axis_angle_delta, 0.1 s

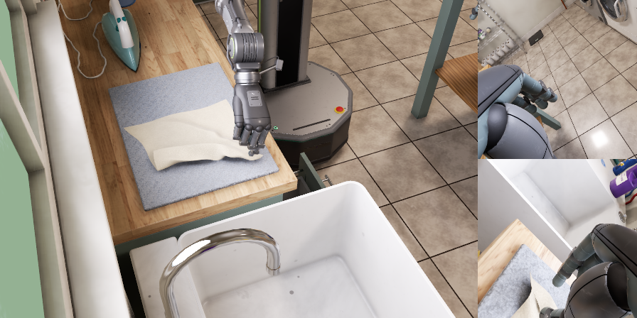R 842 -529 922, -3 -26 -97, 100 0 -3, 17, tips 18 32 148, 18 80 149, 7 52 88, -12 48 79, -26 47 71. L 729 266 1006, 0 0 -100, -100 0 0, 114, tips 18 13 147, 25 -124 148, 5 -124 149, -15 -125 145, -33 -123 122. Camera 1721 -848 1879, -64 21 -73, 34 94 -3

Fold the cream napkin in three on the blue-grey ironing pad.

right position: 0.0 0.0 0.1; gripper: 1.6; thumb: 0.0 0.0 0.0; index: 0.0 0.0 0.0; middle: 0.0 0.0 0.0; ring: 0.0 0.0 -0.1; little: 0.0 0.0 0.0
left position: 0.0 0.0 0.0
